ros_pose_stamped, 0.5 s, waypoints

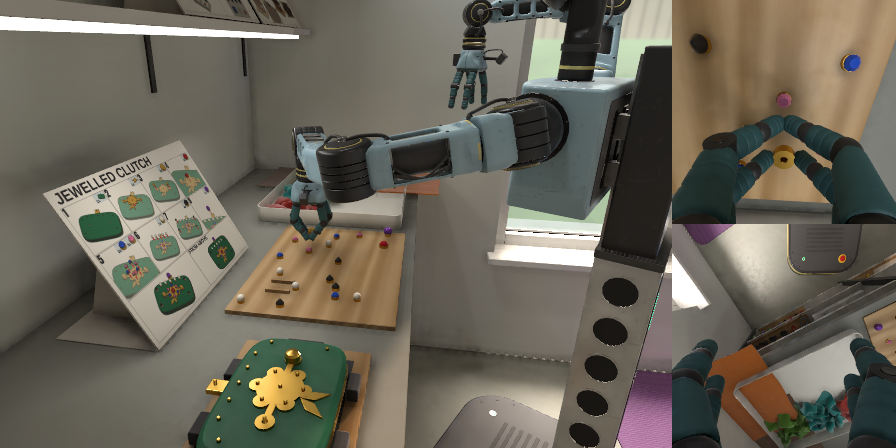R 365 -249 327, 0 0 -100, 0 100 0, 112, tips 19 -66 131, 19 66 131, -19 66 131, -19 -66 131. L 528 227 51, 2 -3 -100, 84 54 0, 0, tips 19 6 130, 19 -6 130, -19 -17 131, -19 17 131. Base. Camera -167 1001 476, 58 -73 -36, -78 -62 0
right_pose: {position: {x: 0.3649, y: -0.2486, z: 0.3269}, orientation: {x: 0.000, y: -1.000, z: -0.001, w: 0.001}}
right_gripper: {position: 0.1117}
right_thumb: {thumb_x: 0.0186, thumb_y: -0.0658, thumb_z: 0.1312}
right_index: {index_x: 0.0186, index_y: 0.0657, index_z: 0.1312}
right_middle: {middle_x: -0.0186, middle_y: 0.0657, middle_z: 0.1312}
right_ring: {ring_x: -0.0186, ring_y: -0.0657, ring_z: 0.1312}
left_pose: {position: {x: 0.5276, y: 0.2267, z: 0.0511}, orientation: {x: 0.481, y: 0.877, z: -0.009, w: 0.015}}
left_gripper: {position: 0.0000}
left_thumb: {thumb_x: 0.0186, thumb_y: 0.0059, thumb_z: 0.1303}
left_index: {index_x: 0.0186, index_y: -0.0063, index_z: 0.1305}
left_middle: {middle_x: -0.0186, middle_y: -0.0165, middle_z: 0.1309}
left_ring: {ring_x: -0.0186, ring_y: 0.0166, ring_z: 0.1307}
base: {forward: 0.0000, left: 0.0000, turn_left: 0.000}

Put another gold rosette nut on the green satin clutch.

right_pose: {position: {x: 0.3648, y: -0.2480, z: 0.3271}, orientation: {x: 0.000, y: -1.000, z: -0.001, w: 0.001}}
left_pose: {position: {x: 0.4165, y: 0.3979, z: 0.0537}, orientation: {x: 0.547, y: 0.837, z: -0.012, w: 0.011}}
left_thumb: {thumb_x: 0.0186, thumb_y: 0.0017, thumb_z: 0.1286}
left_index: {index_x: 0.0186, index_y: 0.0002, index_z: 0.1278}
left_middle: {middle_x: -0.0186, middle_y: -0.0091, middle_z: 0.1287}
left_ring: {ring_x: -0.0186, ring_y: 0.0088, ring_z: 0.1283}
base: {forward: -0.0001, left: 0.0001, turn_left: 0.000}
